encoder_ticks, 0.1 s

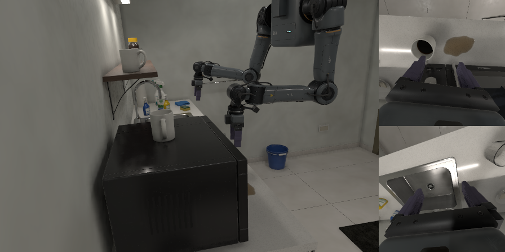R joints 9 8 38 93 2 -96 -37, 416 -565 1148, 12 -11 -99, 8 99 -11, 94. L joints -6 0 -5 105 1 -97 -4, 406 211 1095, 4 -1 -100, 14 99 -1, 78. Torso joints 772. Base. Camera 751 1230 1509, -14 -94 -30, -98 17 -8
2150,2144,2485,3105,2067,958,1630,94,1984,2050,1989,3246,2061,943,2001,78,772,0,0,2048

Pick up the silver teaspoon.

2094,2099,2545,3210,2067,1006,1611,94,1935,2030,2023,3281,1992,1005,1877,70,772,0,0,2048
